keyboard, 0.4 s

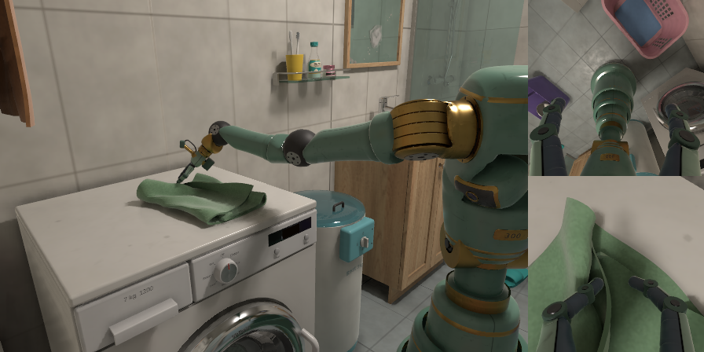R -243 306 964, -70 71 -5, -10 -3 99, 21, tips 0 -16 96, 0 16 96. L 415 182 324, 0 100 0, -100 0 7, 83, tips 0 50 96, 0 -49 97. Camera 1204, -1 30 95, 100 3 0

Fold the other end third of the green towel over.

R> f10 w1 k1 z2 thumb 0 -11 3 index 0 16 6
